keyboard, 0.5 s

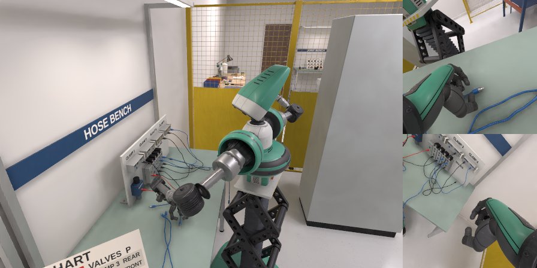R 280 503 1606, 0 100 0, -100 0 9, 11, tips 17 29 107, 18 65 108, 7 44 74, -10 41 66, -22 39 59. L -112 866 886, 2 98 -21, -100 0 -8, 11, tips 17 -29 107, 18 -65 108, 6 -43 75, -10 -41 66, -21 -39 60. Base. Camera 886, 0 40 92, 100 1 0

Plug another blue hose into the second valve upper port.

R> x1 L> a1 f23 s6 e2
